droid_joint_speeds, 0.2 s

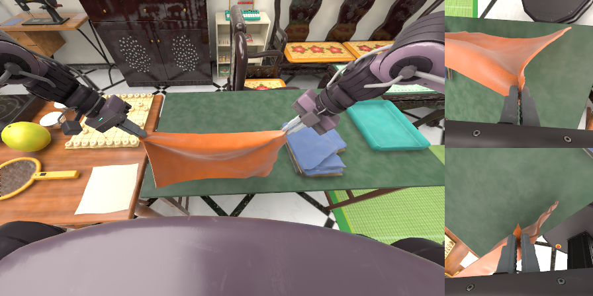R joints 123 68 -109 122 -71 23 7, 431 -194 1045, 11 37 -92, -59 -72 -36, 6. L joints 142 81 -131 118 -76 34 -42, 401 269 1042, 3 -50 -87, -10 86 -50, 3. Torso joints 715. Base. Head 2 58. Camera 124 3 1412, 53 2 -85, 4 -100 0

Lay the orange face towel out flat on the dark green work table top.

[-0.14, -0.12, -0.06, -0.16, 0.12, -0.12, -0.08, 0.96, -0.20, -0.15, -0.06, -0.15, 0.25, -0.06, -0.05, 0.98, 0.000, 0.000, 0.000, 0.00, 0.00, 0.00]
